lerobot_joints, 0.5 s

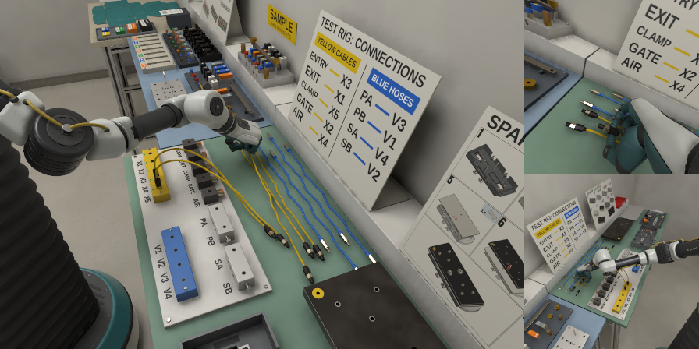R joints 0 47 76 29 -46 54, 436 -600 880, 18 16 -97, 65 -76 -1, 1, tips 17 35 105, 20 57 107, 7 45 63, -10 43 56, -22 42 51. Torso joints 446. Base. Camera -312 -964 1480, 71 29 -64, 38 -92 0
{"j1.pos": 0.3, "j2.pos": 47.4, "j3.pos": 76.5, "j4.pos": 29.0, "j5.pos": -45.9, "j6.pos": 53.6, "grip.pos": 1, "thumb_x.pos": 17.4, "thumb_y.pos": 35.4, "thumb_z.pos": 105.4, "index_x.pos": 19.6, "index_y.pos": 57.4, "index_z.pos": 107.2, "middle_x.pos": 6.7, "middle_y.pos": 44.7, "middle_z.pos": 62.8, "ring_x.pos": -10.1, "ring_y.pos": 43.4, "ring_z.pos": 55.7, "little_x.pos": -22.1, "little_y.pos": 42.2, "little_z.pos": 50.7, "t1.pos": 445.9, "forward.pos": 0.0, "left.pos": 0.0, "turn_left.pos": 0.0}

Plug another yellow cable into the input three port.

{"j1.pos": 2.4, "j2.pos": 43.9, "j3.pos": 71.5, "j4.pos": 26.6, "j5.pos": -42.7, "j6.pos": 50.9, "grip.pos": 0, "thumb_x.pos": 19.0, "thumb_y.pos": 44.4, "thumb_z.pos": 100.6, "index_x.pos": 20.5, "index_y.pos": 48.9, "index_z.pos": 102.8, "middle_x.pos": 6.6, "middle_y.pos": 44.7, "middle_z.pos": 62.7, "ring_x.pos": -10.2, "ring_y.pos": 43.7, "ring_z.pos": 55.4, "little_x.pos": -21.7, "little_y.pos": 42.2, "little_z.pos": 50.9, "t1.pos": 445.9, "forward.pos": 0.0, "left.pos": 0.0, "turn_left.pos": 0.0}
